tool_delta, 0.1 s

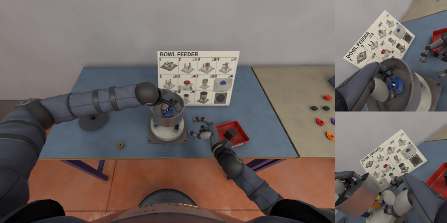R 112 556 312, -82 31 47, 50 1 87, 46, tips 15 17 124, 24 77 126, 6 77 125, -10 40 66, -21 39 59. L -1 519 378, 0 100 0, -49 0 -87, 24, tips 15 -26 124, 24 -65 126, 6 -65 125, -10 -43 56, -22 -42 51. Base. Head 0 55. Camera 680, 0 82 57, 100 0 0

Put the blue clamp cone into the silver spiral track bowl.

R500500500500500500499t500500500m500500500r500500499l500500500 L500500510500500500485t502484496i499509497m500506498r500500500l500500500 B500500500
